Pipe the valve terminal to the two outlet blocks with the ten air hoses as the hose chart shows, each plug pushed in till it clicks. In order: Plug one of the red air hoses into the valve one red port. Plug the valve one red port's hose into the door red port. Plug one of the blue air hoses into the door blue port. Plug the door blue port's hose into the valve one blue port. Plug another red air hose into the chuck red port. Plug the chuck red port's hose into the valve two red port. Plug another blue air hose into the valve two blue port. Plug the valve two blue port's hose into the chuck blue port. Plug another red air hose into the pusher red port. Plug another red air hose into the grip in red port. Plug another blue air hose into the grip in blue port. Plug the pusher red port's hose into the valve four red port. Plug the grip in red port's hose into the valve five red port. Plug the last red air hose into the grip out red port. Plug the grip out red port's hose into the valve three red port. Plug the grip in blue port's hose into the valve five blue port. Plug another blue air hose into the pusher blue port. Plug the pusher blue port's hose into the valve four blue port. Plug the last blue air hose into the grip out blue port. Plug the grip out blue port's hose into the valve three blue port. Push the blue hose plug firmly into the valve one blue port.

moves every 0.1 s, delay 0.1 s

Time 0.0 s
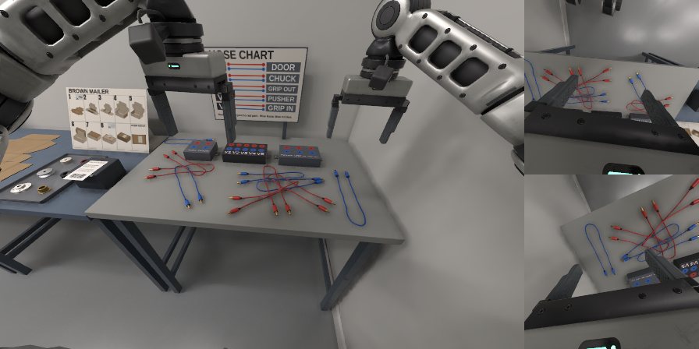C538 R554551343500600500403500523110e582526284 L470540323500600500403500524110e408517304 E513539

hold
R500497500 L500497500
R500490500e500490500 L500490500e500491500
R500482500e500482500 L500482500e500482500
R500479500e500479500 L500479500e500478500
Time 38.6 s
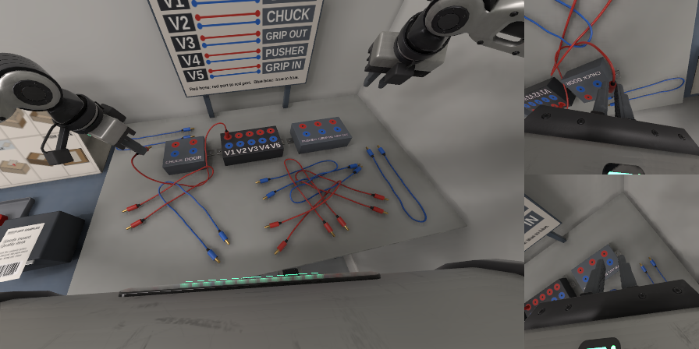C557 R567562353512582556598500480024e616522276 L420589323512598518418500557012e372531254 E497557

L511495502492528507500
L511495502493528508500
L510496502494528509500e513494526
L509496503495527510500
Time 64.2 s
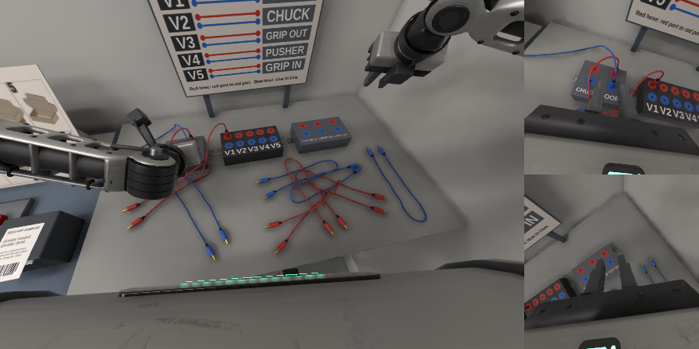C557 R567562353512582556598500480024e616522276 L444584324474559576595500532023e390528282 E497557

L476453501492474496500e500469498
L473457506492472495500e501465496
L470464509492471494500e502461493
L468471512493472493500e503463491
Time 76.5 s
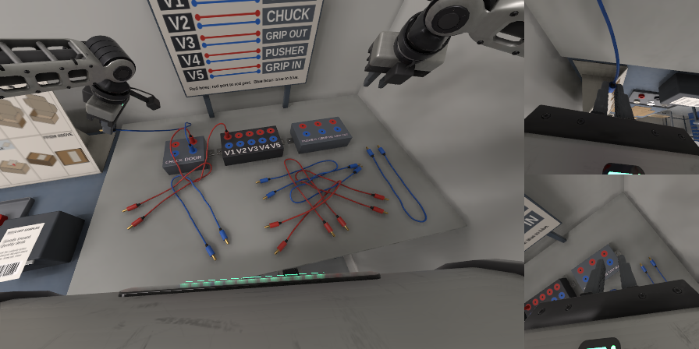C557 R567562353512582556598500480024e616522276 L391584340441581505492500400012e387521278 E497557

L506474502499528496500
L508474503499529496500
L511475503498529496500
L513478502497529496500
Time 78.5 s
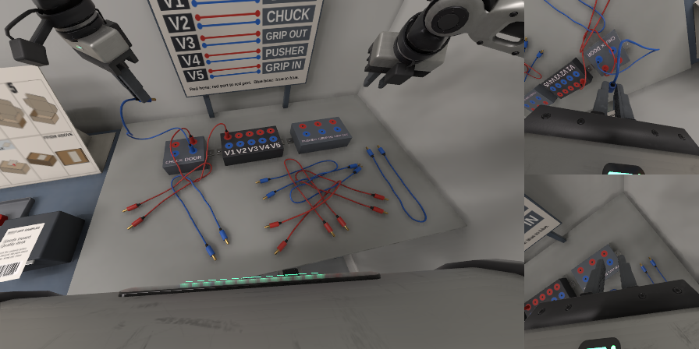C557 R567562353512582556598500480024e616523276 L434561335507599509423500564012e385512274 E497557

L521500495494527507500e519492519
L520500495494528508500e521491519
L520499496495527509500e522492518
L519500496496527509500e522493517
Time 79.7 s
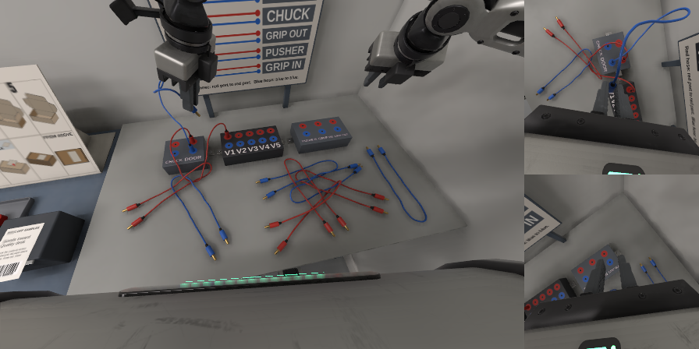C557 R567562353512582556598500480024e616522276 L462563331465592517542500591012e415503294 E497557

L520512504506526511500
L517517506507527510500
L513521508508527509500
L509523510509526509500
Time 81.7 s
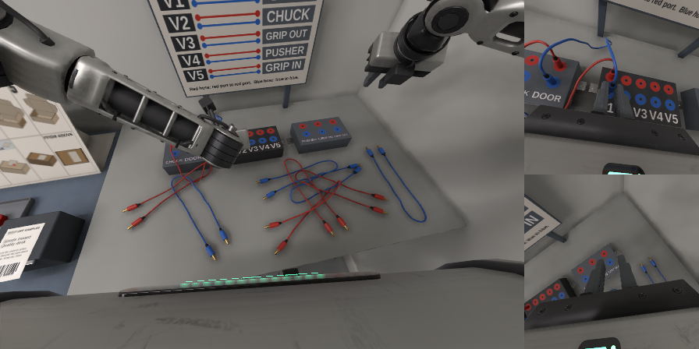C557 R567562353512582556598500480024e616523276 L472597341485564575598500519012e422518300 E497557

L500505500
L500505500
L500506500
L500505500
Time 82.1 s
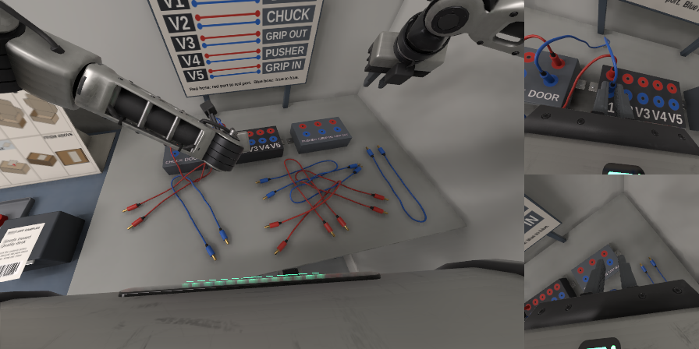C557 R567562353512582556598500480024e616523276 L472599341485564575598500520012e423520300 E497557

L500505500
L500507500
L500508500
L500507499
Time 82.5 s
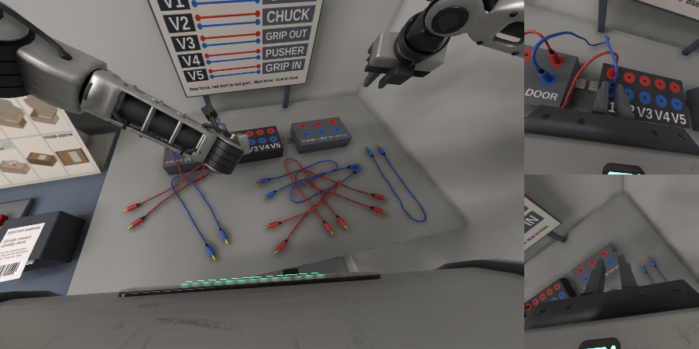C557 R567562353512582556598500480024e616523276 L472601341485563576598500520012e423521301 E497557

L500509499e498510500
L500511499
L500511499
L500511499
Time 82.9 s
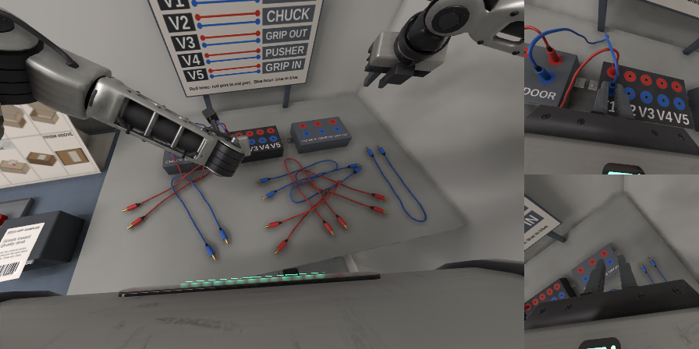C557 R567562353512582556598500480024e616522276 L472602341485562577598500520012e423524301 E497557

L500513499e499511500
L500499500499500500500e500497500
L500498500498500500500e501492500
Le500497500
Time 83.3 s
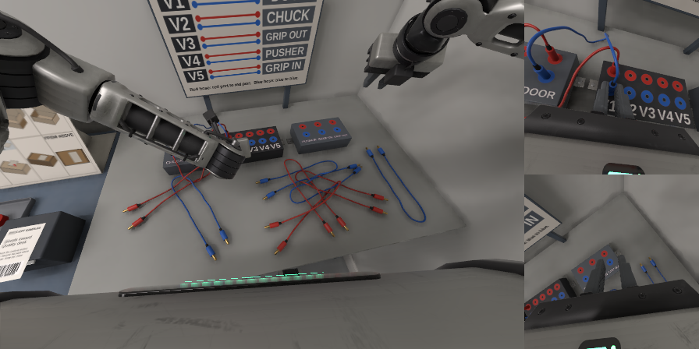C557 R567562353512582556598500480024e616523276 L472603340485563576598500520012e423524300 E497557

L500498500500500500500
hold
hold
L500496499499500500500
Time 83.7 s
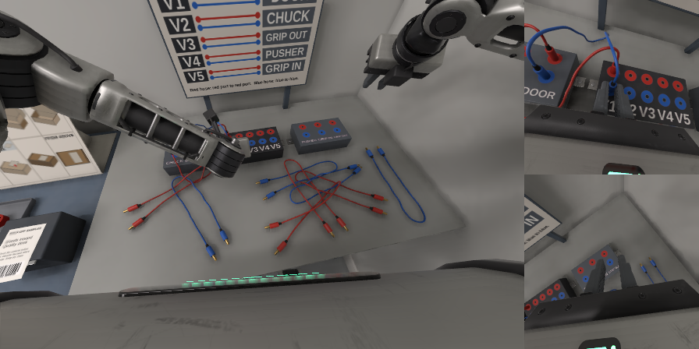C557 R567563353512582556598500480024e616523276 L472603341485564575598500520012e423525300 E497557

L500495499
hold
hold
hold
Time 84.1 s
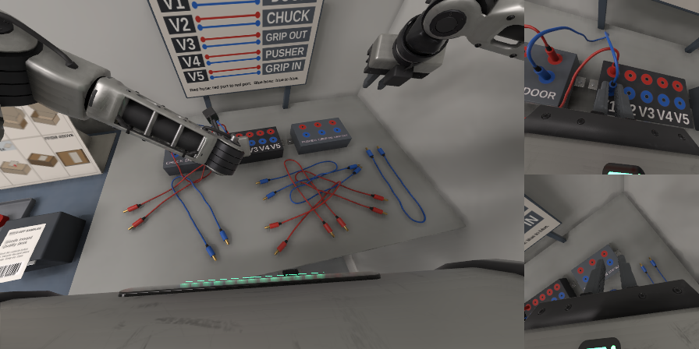C557 R567563353512582556598500480024e616523276 L472603341485565575598500520012e422524300 E497557

hold
L500500499500500500500
hold
hold
hold
L500500500
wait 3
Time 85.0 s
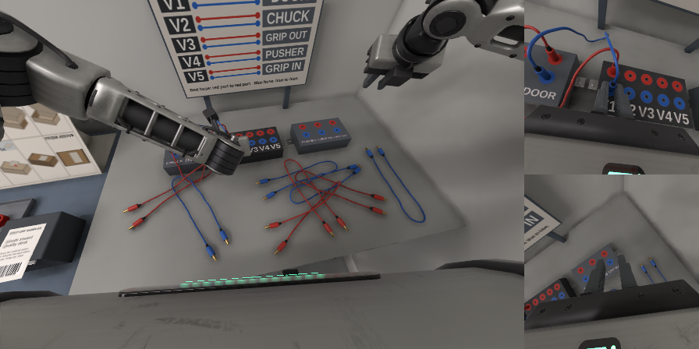C557 R567563353512582556598500480024e616523276 L472603341485565575598500520012e422524300 E497557

L500500500500500500514
L500500500500500500511
hold
hold
L500498497
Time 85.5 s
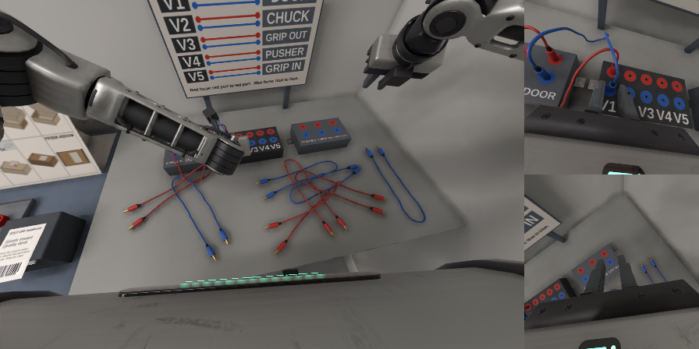C557 R567563353512582556598500480024e616523276 L472603341485565575598500520023e422524300 E497557

L502489489501500500500
L504479479500500500500
L505473470497501500500
L505471466493503500500
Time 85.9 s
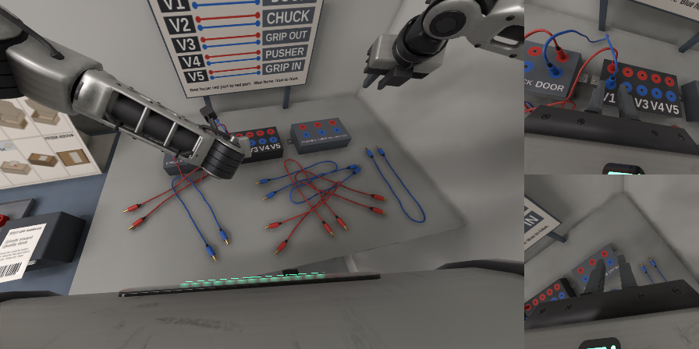C557 R567563353512582556598500480024e616523276 L473595332486566574598500519023e421519300 E497557

L503475466484506499500
L501481467477509498500
L496486468474510499500
L489490469474511500500
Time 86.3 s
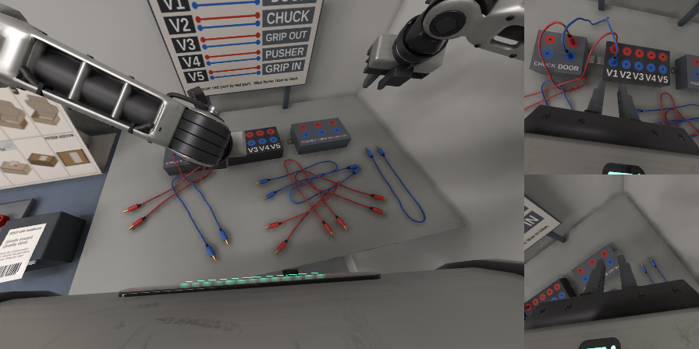C557 R567563353512582556598500480024e616523276 L473586318495585553600502507023e411509294 E497557

L482495472474512500500
L477500475474512501500
L473504478474512503500
L471506479475513505500
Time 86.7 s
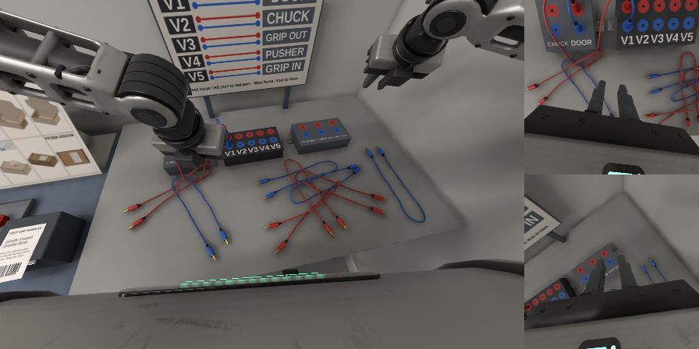C557 R567563353512582556598500480024e616523276 L462585305498599512599504485023e397507285 E497557

L469507479476514506500
L466506479476514507500
L463505478478515509500e495505496
L460506477480517510500e497503497
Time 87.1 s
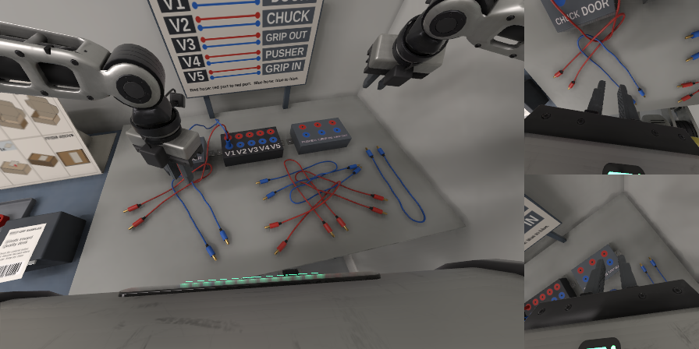C557 R567563353512582556598500480024e616523276 L447588295485597480592506461023e392510281 E497557

L455507477482518511500e494504495
L452507477485518512500e492505493
L452508479489517511500e488505489
L455510481492516509500e486506486
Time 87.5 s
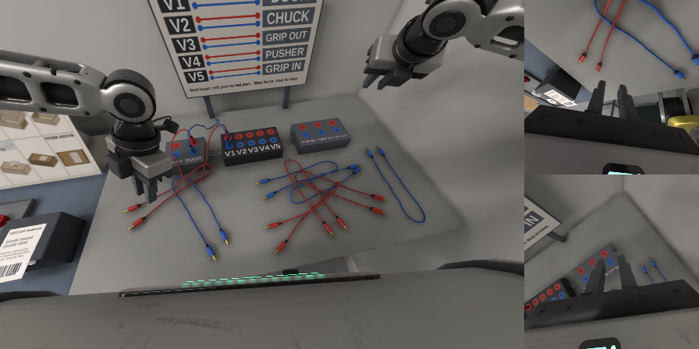C557 R567563353512582556598500480024e616523276 L426592286463587467577509437023e388512277 E497557

L463515485495513506500e487512487
L474520489498510504500e489520490
L487521494499506502500
L496518499500503501500
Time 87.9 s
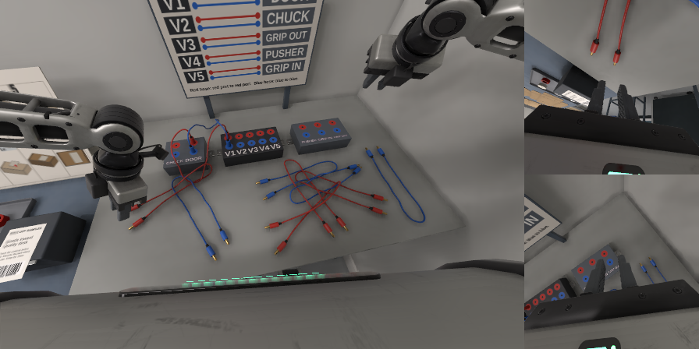C557 R567563353512582556598500480024e616523276 L417600281455584469568510428023e383519273 E497557

L500510501
hold
hold
L500502500500499500500
L500511501499498501500
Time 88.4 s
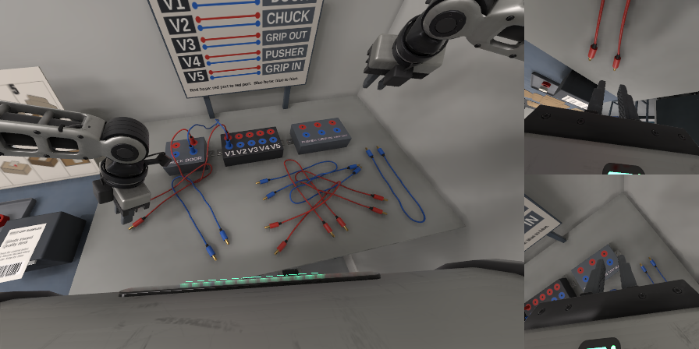C557 R567563353512582556598500480024e616523276 L416601282455584470568510427023e384520274 E497557

L500521501499496501500e503516506
L500524502499496501500e502520505
L500522501499497501500e504517506
L501517501
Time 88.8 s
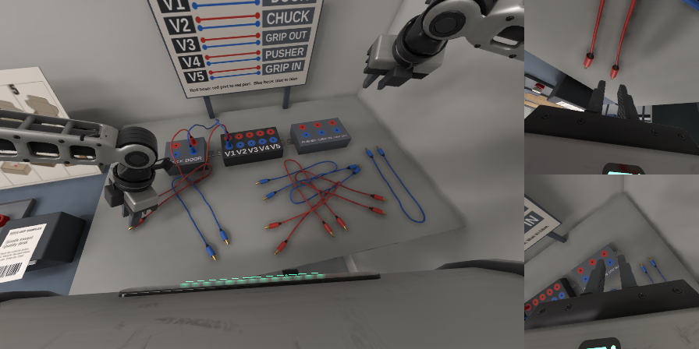C557 R567563353512582556598500480024e616523276 L416610282455582465571510431023e385527277 E497557

L500513501
L500508501
L500504501
L501502501
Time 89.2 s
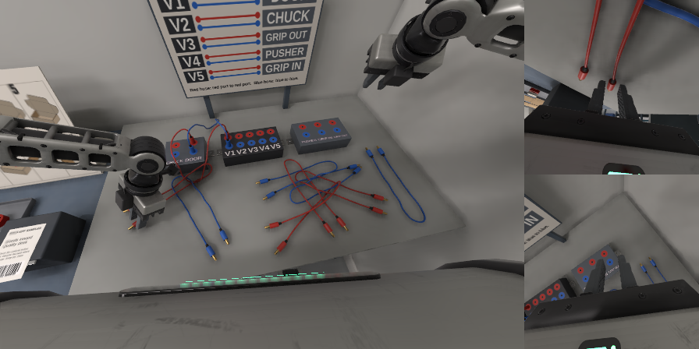C557 R567563353512582556598500480024e616523276 L417615283455582465572510431023e386529278 E497557

hold
L500500500
hold
L500500500500500500477
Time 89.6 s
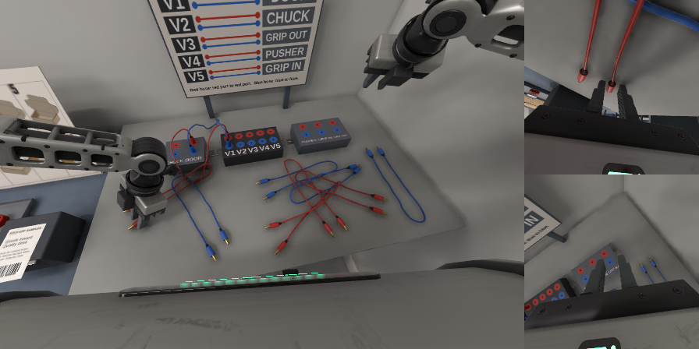C557 R567563353512582556598500480024e616523276 L417615283455582465572510431021e387530278 E497557

L500500500
hold
hold
L500498500
L500488500
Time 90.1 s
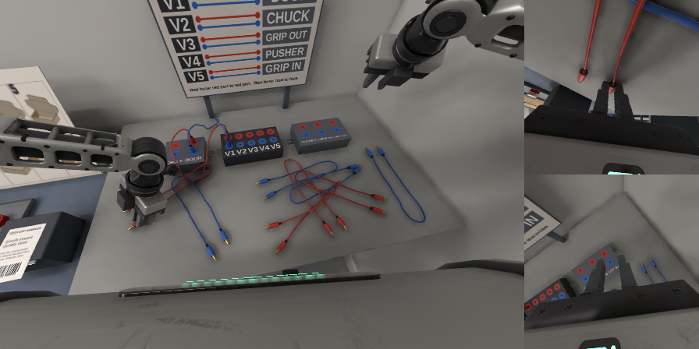C557 R567563353512582556598500480024e616523276 L417615283455582465572510431012e386529278 E497557

L500476500501499499500
L501466501502495497500
L503460505504491495500
L507462517507488492500
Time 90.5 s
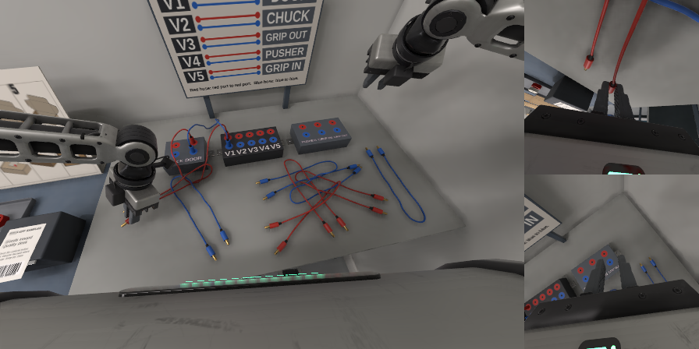C557 R567563353512582556598500480024e616523276 L417604283460585466575509435012e381523271 E497557

L510467529511486490500
L511476538515486488500
L511485542519487487500e493494487
L511490541521488487500e493495486
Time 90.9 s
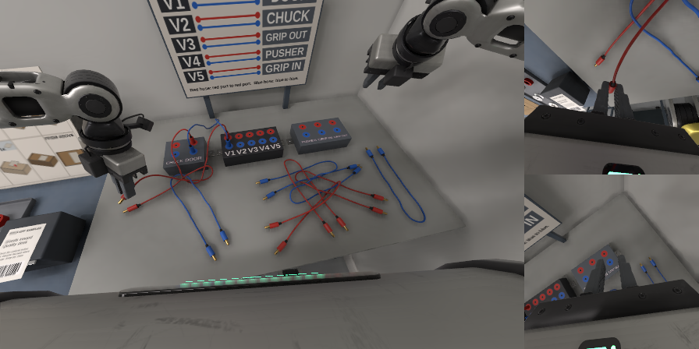C557 R567563353512582556598500480024e616523276 L422590299484597480589506456012e378519265 E497557

L510491538523489488500
L509491535524489490500
L508490534525490491500
L507492534525491492500
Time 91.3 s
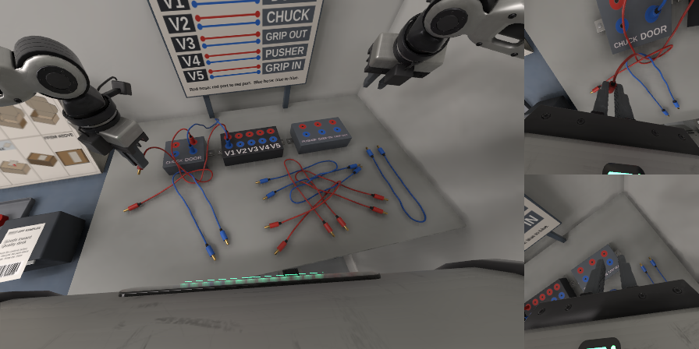C557 R567562353512582556598500480024e616523276 L426586315500599514596504473012e375519258 E497557

L507493532525492492500
L506493531526492493500
L504495531526492494500
L503502531526492496500
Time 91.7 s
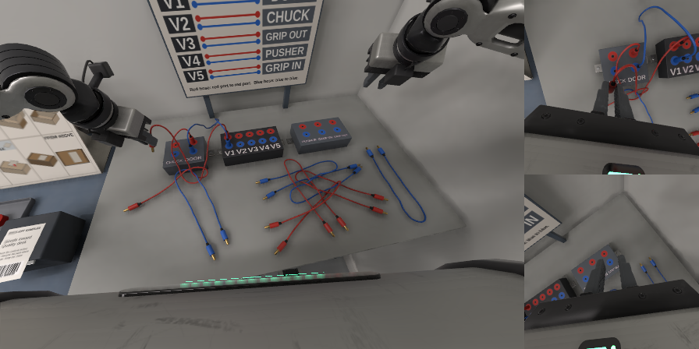C557 R567562353512582556598500480024e616523276 L429583329506586551599502487012e372523254 E497557

L502509529527492497500
L501516524526493497500
L501521518523494498500
L501524511515496499500
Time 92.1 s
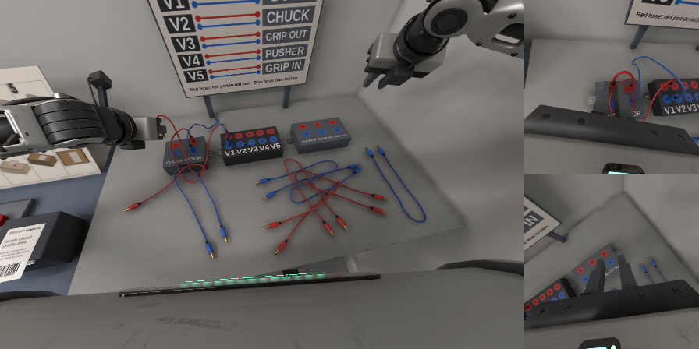C557 R567562353512582556598500480024e616523276 L429587339502564577600500497012e373531257 E497557

L501524505
L500517501501500500500
L500508500e501499503
L499503500
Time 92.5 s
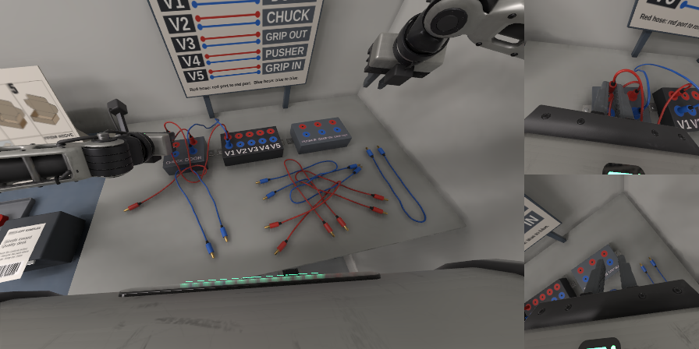C557 R567562353512582556598500480024e616522276 L429596342501556583600500499012e375535259 E497557

hold
L500501499
hold
hold
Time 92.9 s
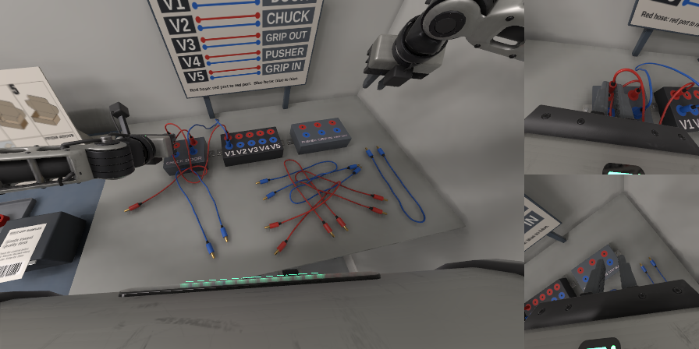C557 R567563353512582556598500480024e616523276 L429597342501556583600500499012e375535259 E497557

hold
L500501500
L500503500
L501505500
L501506500
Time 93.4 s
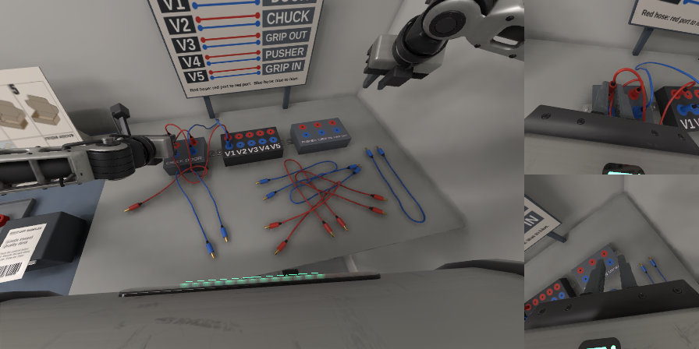C557 R567563353512582556598500480024e616523276 L429598342501556583600500499012e375535260 E497557

L500506500
L500506500
L500506499
L500506499
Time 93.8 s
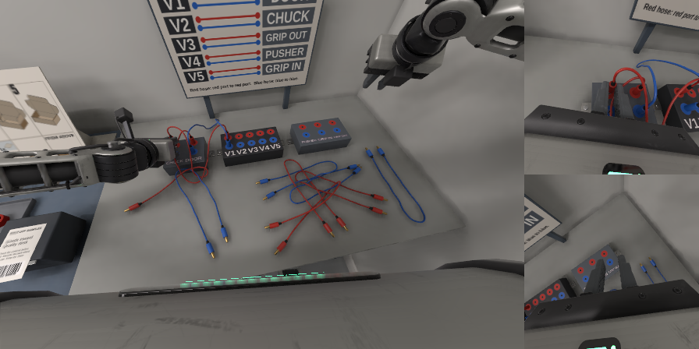C557 R567563353512582556598500480024e616523276 L429600342501556583600500499012e375537260 E497557

L500507499
L500507499
L500508499
L500509499
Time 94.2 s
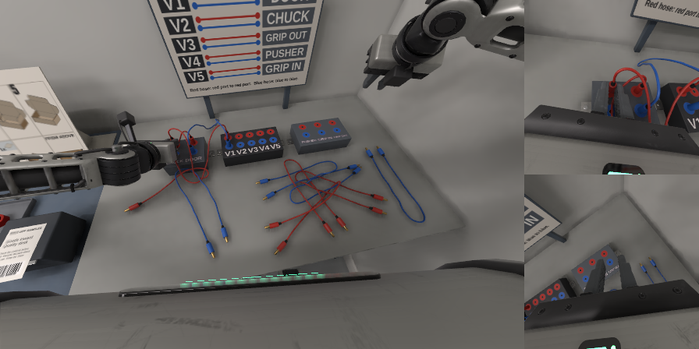C557 R567563353512582556598500480024e616523276 L429602342501555583600500499012e376538261 E497557

L500511499
L500512499
L500513499
L499513498
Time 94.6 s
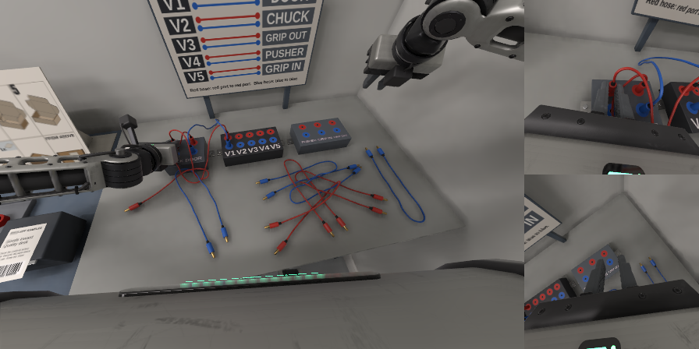C557 R567563353512582556598500480024e616523277 L429603342501554584600500499012e376539261 E497557

L500501500499500500500
hold
L500501500498500500500
hold
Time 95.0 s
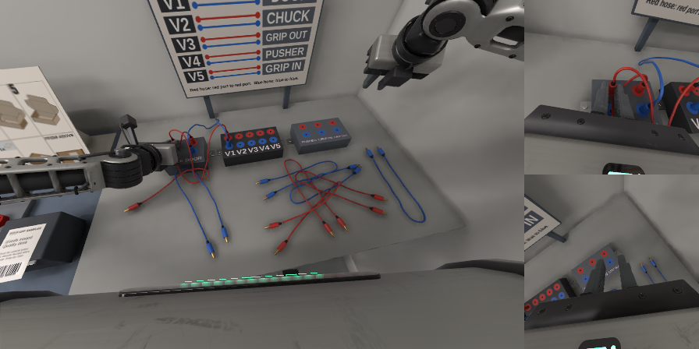C557 R567563353512582556598500480024e616523276 L429603342501555584600500499012e376539261 E497557

hold
hold
L500500499498500500500
L500499499
hold
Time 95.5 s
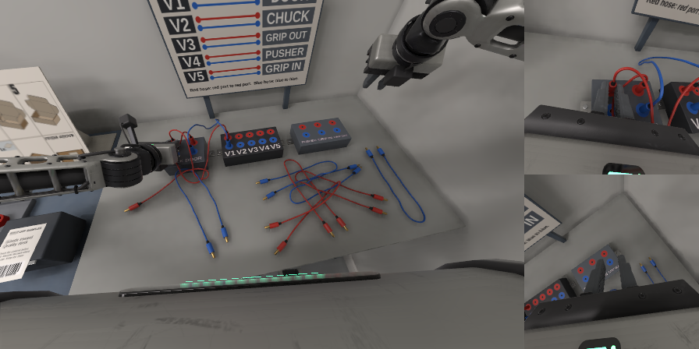C557 R567563353512582556598500480024e616523276 L429603342501556583600500499012e376538261 E497557

hold
L500499499500500500515
L500499499500500500511
hold
